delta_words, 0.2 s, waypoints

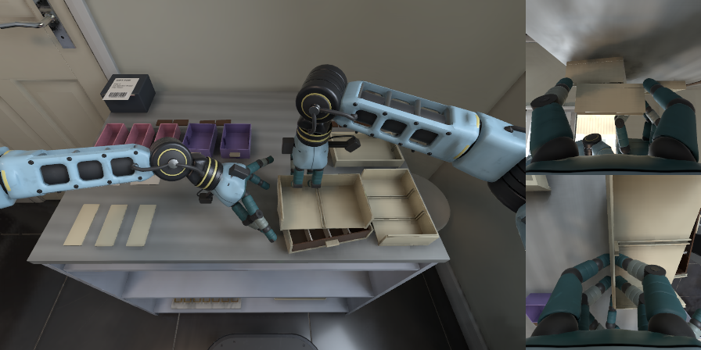R 89 452 329, -1 100 -1, 0 -1 -100, 0, tips 18 -8 131, 19 6 130, -19 7 131, -19 -7 131. L 16 459 281, 78 62 1, -1 0 100, 93, tips 19 47 131, 19 -62 131, -19 -94 113, -19 94 114. Base. Head 0 53. Camera 532, 0 80 60, 100 0 0

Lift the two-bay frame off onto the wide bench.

R right 0 tipaway 0t500518491i500472480m500470479r500527482 L left 27 up 21 tipaway 0t500500500i500500500m500500500r500500500 B500500500
